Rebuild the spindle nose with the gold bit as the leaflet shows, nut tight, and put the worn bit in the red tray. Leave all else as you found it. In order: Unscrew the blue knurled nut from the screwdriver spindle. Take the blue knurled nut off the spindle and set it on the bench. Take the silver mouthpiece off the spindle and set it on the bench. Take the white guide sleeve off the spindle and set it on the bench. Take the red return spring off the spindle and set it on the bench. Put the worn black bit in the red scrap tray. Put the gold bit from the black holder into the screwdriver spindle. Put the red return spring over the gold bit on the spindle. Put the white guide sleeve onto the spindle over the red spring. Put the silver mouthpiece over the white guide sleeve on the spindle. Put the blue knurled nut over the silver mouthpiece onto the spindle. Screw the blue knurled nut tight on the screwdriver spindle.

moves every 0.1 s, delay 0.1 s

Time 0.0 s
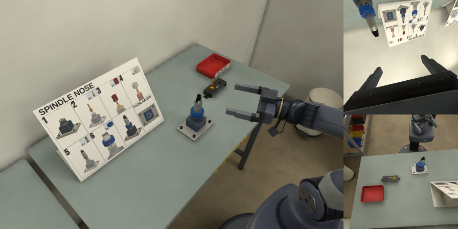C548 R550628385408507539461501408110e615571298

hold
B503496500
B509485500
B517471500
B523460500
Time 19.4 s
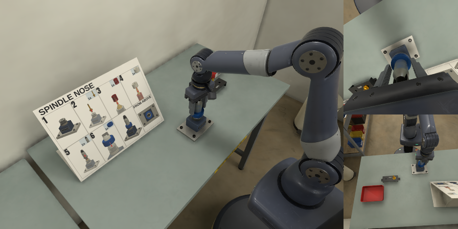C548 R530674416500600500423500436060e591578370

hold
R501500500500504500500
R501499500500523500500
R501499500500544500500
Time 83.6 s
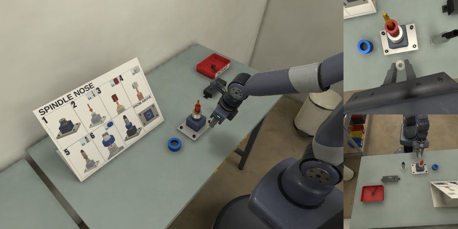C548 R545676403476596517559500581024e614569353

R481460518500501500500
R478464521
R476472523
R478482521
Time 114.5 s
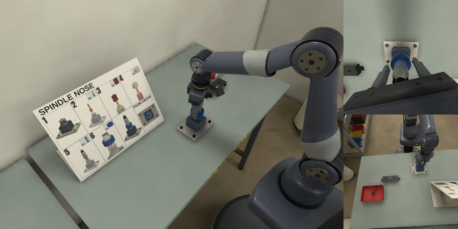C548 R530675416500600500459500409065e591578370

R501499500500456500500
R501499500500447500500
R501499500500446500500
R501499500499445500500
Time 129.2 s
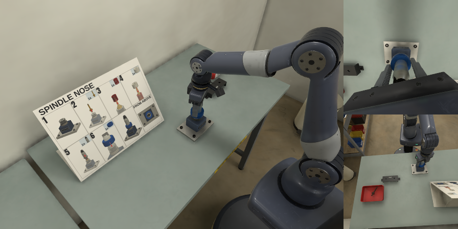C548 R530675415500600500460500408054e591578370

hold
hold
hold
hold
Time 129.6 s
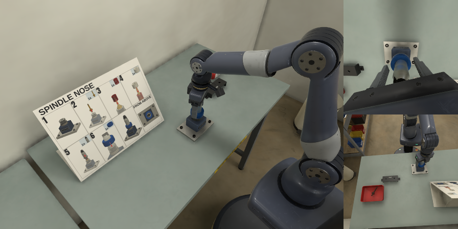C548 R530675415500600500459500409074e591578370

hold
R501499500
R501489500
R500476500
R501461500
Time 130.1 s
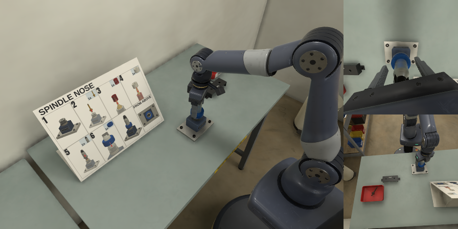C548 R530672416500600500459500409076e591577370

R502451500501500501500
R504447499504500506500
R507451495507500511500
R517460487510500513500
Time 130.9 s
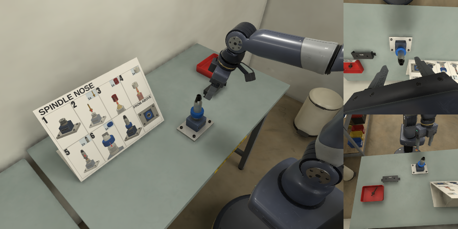C548 R541641407478596517458506409076e619569349

hold
hold
hold
hold
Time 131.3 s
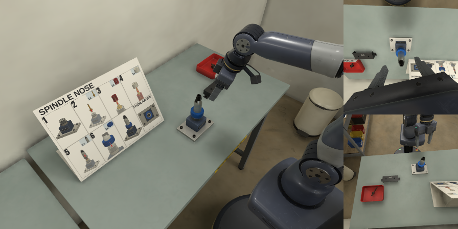C548 R542640406476595518458507409076e623569345

hold
hold
hold
hold
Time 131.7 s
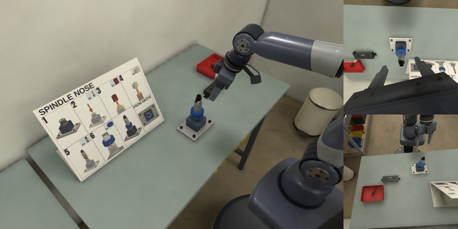C548 R542640406476595518458507409076e623569346

hold
hold
hold
hold
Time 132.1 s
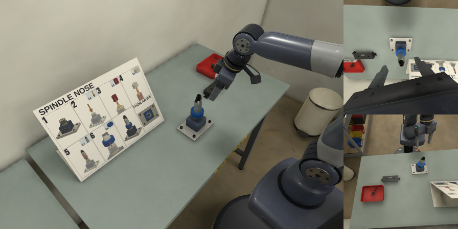C548 R542640406476595518458507409076e623569346

done
